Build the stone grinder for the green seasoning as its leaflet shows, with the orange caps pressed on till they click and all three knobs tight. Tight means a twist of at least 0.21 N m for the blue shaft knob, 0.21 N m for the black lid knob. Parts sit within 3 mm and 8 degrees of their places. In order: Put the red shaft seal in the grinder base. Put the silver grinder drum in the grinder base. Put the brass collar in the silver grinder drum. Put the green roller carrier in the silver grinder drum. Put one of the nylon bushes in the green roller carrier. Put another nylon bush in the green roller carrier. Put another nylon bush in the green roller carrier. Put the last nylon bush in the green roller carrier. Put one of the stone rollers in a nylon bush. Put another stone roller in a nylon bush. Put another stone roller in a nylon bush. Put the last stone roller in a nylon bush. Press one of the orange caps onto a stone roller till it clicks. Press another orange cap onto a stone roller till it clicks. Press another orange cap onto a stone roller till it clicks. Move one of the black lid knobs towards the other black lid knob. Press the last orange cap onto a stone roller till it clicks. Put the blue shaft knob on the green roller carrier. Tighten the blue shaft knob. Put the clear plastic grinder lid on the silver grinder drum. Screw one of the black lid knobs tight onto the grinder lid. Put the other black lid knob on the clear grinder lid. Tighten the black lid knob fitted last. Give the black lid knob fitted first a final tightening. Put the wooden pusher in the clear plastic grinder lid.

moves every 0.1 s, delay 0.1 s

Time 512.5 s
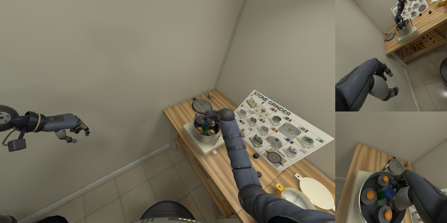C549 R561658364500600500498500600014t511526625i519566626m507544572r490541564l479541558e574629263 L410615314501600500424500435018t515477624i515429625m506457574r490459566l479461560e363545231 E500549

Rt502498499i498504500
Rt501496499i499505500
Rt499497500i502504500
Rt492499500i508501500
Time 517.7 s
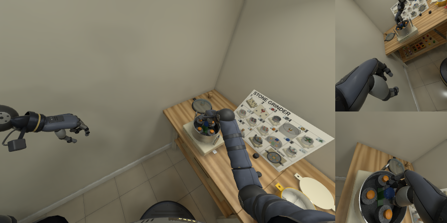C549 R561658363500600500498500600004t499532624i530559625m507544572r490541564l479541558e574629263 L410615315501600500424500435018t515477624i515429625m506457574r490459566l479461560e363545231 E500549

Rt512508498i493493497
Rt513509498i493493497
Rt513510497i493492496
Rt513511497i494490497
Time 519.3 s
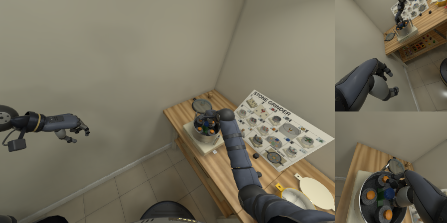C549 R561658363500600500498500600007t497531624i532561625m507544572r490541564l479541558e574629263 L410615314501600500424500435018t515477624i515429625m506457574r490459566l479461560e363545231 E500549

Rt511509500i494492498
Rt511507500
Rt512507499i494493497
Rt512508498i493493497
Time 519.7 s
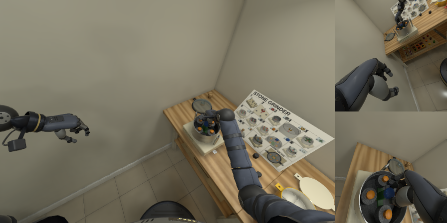C549 R561658363500600500498500600006t500531625i529560625m507544572r490541564l479541558e574629263 L410615315501600500424500435018t515477624i515429625m506457574r490459566l479461560e363545231 E500549

R500501500t513509498i493493497
Rt513510497i493492496
Rt513511497i494491497
Ri494490497
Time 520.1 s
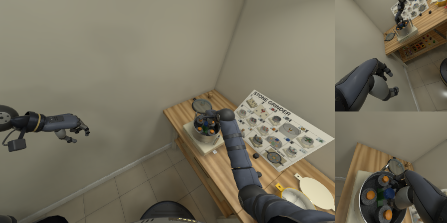C549 R561658364500600500498500600012t507527625i523564626m507544572r490541564l479541558e574629263 L410615314501600500424500435018t515477624i515429625m506457574r490459566l479461560e363545231 E500549

Rt509513497
Rt504499500i497502500
Rt502496500i499505500
Rt501495500i500505500
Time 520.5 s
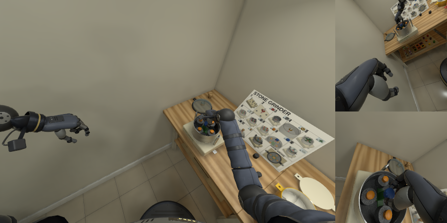C549 R561658364500600500498500600015t515526625i515567626m507544572r490541564l479541558e574629263 L410615314501600500424500435018t515477624i515429625m506457574r490459566l479461560e363545231 E500549

Rt496497500i504503500
Rt488501500i510499500
Rt483506500i515495500
Rt485508499i514492499
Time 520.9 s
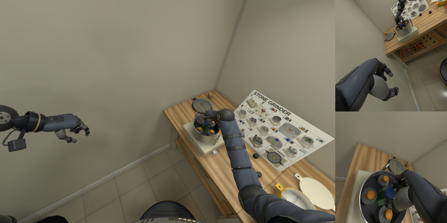C549 R561658363500600500498500600021t510522625i520571626m507544572r490541564l479541558e574629263 L410615314501600500424500435018t515477624i515429625m506457574r490459566l479461560e363545231 E500549

Rt494509499i507492499
Rt503511499i498490498
Rt509513499i493487497
Rt512509500i494490498
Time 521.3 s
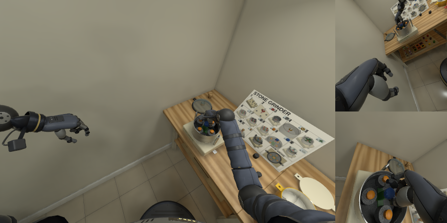C549 R561658363500600500498500600005t498532624i531560624m507544572r490541564l479541558e574629263 L410615315501600500424500435018t515477624i515429625m506457574r490459566l479461560e363545231 E500549

Ri495492498
Rt511508500i494493498
Rt512508499i494493497
Rt512509498i493493497
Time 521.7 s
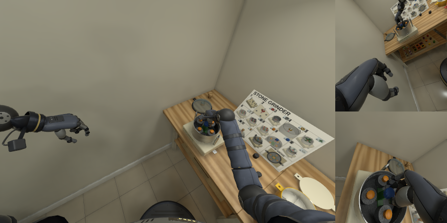C549 R561658363500600500498500600007t501530625i529560625m507544572r490541564l479541558e574629263 L410615315501600500424500435018t515477624i515429625m506457574r490459566l479461560e363545231 E500549

Rt513510497i493492497
Rt513511497i492492497
Rt513512496
Ri496489496
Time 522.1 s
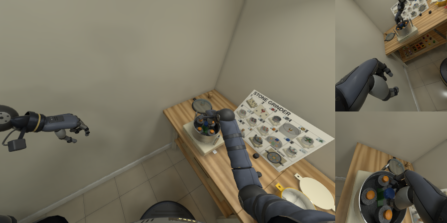C549 R561658363500600500498500600013t508527625i521565626m507544572r490541564l479541558e574629263 L410615314501600500424500435018t515477624i515429625m506457574r490459566l479461560e363545230 E500549

Rt504500500i496501500
Rt502497500i497504500
Rt502496500i499505500
Rt499497500i502504500
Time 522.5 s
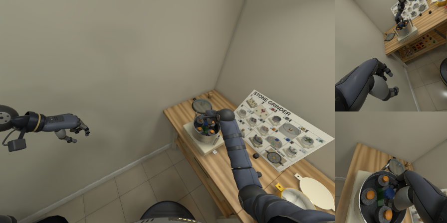C549 R561658363500600500498500600018t514524625i515569626m507544572r490541564l479541558e574629263 L410615314501600500424500435018t515477624i515429625m506457574r490459566l479461560e363545231 E500549

Rt492499500i508501500
Rt485504500i514496500
Rt483508500i515493500
R500500500t490509499i510492499
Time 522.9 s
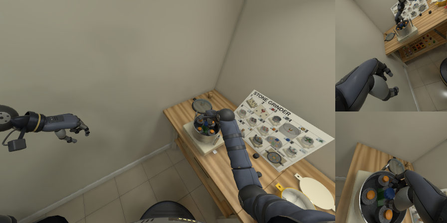C549 R561658363500600500498500600018t504524625i527569626m507544572r490541564l479541558e574629263 L410615314501600500424500435018t515477624i515429625m506457574r490459566l479461560e363545231 E500549

Rt499510499i501491499
Rt508512499i495488498
Rt510513499i493487497
Rt511508500i495492498
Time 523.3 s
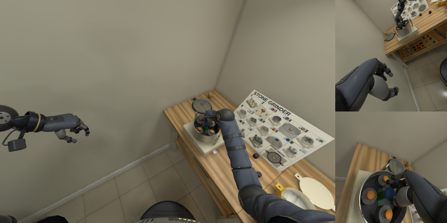C549 R561658363500600500498500600005t498532624i531559625m507544572r490541564l479541558e574629263 L410615315501600500424500435018t515477624i515429625m506457574r490459566l479461560e363545231 E500549

hold
Rt511508499i495493497
Ri494493497
Rt510509499
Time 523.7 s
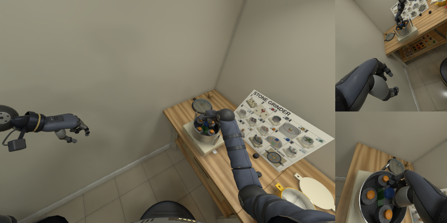C549 R561658363500600500498500600006t501531625i529560625m507544572r490541564l479541558e574629263 L410615315501600500424500435018t515477624i515429625m506457574r490459566l479461560e363545231 E500549

Rt510509499
Rt510510498i495492497
Rt510510498
hold
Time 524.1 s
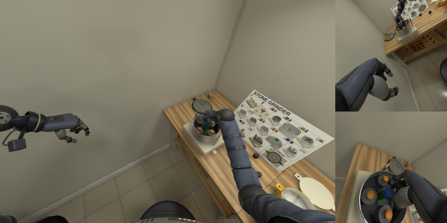C549 R561658363500600500498500600009t503529625i526562626m507544572r490541564l479541558e574629263 L410615315501600500424500435018t515477624i515429625m506457574r490459566l479461560e363545231 E500549

Rt499500500i501502500
Rt497497500i503505500
Ri503505500
Rt497499500i504502500
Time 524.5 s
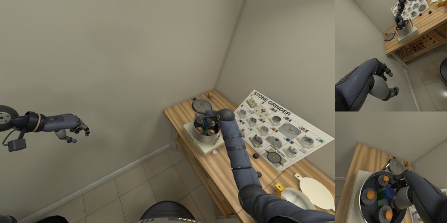C549 R561658363500600500498500600015t503526625i527566626m507544572r490541564l479541558e574629263 L410615315501600500424500435018t515477624i515429625m506457574r490459566l479461560e363545231 E500549

Rt495502500i505498500
Rt494504500i505496500
Rt495505500i504496500
Rt501507499i500494499
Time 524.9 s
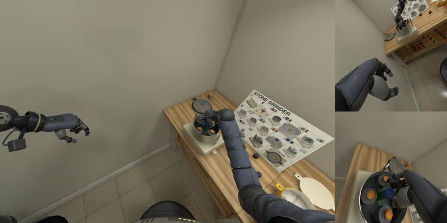C549 R561658363500600500498500600014t498526625i532566626m507544572r490541564l479541558e574629263 L410615314501600500424500435018t515477624i515429625m506457574r490459566l479461560e363545231 E500549

Rt506510499i495491498
Rt510512499i492488497
Rt512508500
Ri495492498
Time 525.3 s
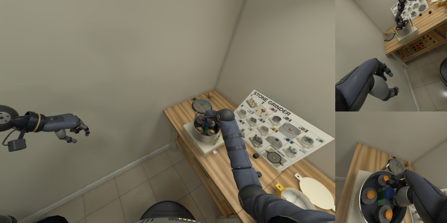C549 R561658363500600500498500600004t498533624i530559625m507544572r490541564l479541558e574629263 L410615315501600500424500435018t515477624i515429625m506457574r490459566l479461560e363545231 E500549

hold
hold
Ri496492497
hold
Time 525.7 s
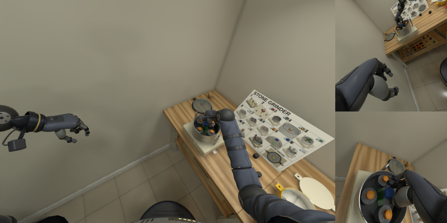C549 R561658363500600500498500600007t501531625i529560626m507544572r490541564l479541558e574629263 L410615315501600500424500435018t515477624i515429625m506457574r490459566l479461560e363545231 E500549

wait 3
Rt506512499i496490497
Rt502507499i499495498
Rt497501500i503501500
Rt496498499i504504500
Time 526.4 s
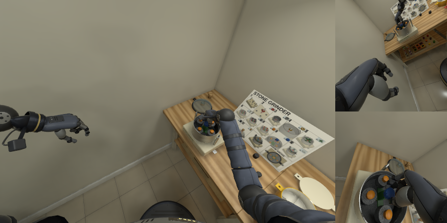C549 R561658363500600500498500600006t500531625i529560625m507544572r490541564l479541558e574629263 L410615315501600500424500435018t515477624i515429625m506457574r490459566l479461560e363545231 E500549

Rt500496499i500507500
Rt507493499i493509500
Rt514492500i486508500
Rt516494500i486505500
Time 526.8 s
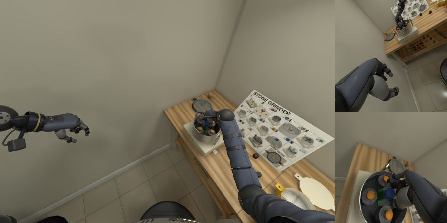C549 R561658363500600500498500600014t500527624i529567625m507544572r490541564l479541558e574629263 L410615314501600500424500435018t515477624i515429625m506457574r490459566l479461560e363545230 E500549

Rt498501500i502499500
Rt500501500i501500500m500500502r500499501l500499501
Rt504499500i497501500
Rt507506500i492502500r500499502l500499502
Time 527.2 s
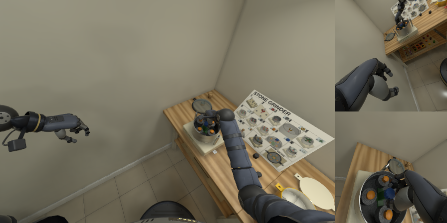C549 R561658363500600500498500600019t507523624i523571626m507544572r490541564l479540558e574629263 L410615315501600500424500435018t515477624i515429625m506457574r490459566l479461560e363545231 E500549

Ri495498500r500500501l500499501
Rt501505500i498496500
Rt501499500i500494500
Ri500494500
